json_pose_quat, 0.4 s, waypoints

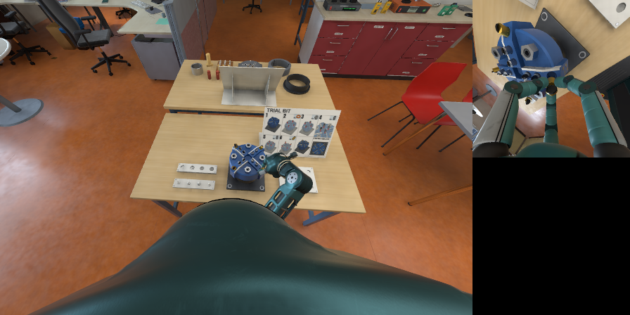R 426 -168 218, 36 26 -90, -93 7 -35, 13, tips 0 -14 152, 13 8 152, -14 8 152. Camera 98 -7 867, 52 -5 -85, -9 -100 0
{"arm": {"position": [0.426, -0.168, 0.218], "rotation": [0.224, -0.682, 0.696, -0.033], "gripper": 0.013, "thumb": [0.000, -0.014, 0.152], "index": [0.013, 0.008, 0.152], "middle": [-0.014, 0.008, 0.152]}}

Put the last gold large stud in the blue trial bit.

{"arm": {"position": [0.430, -0.167, 0.211], "rotation": [0.223, -0.682, 0.695, -0.034], "gripper": 0.000, "thumb": [0.000, -0.004, 0.147], "index": [0.000, 0.000, 0.145], "middle": [-0.002, 0.001, 0.146]}}
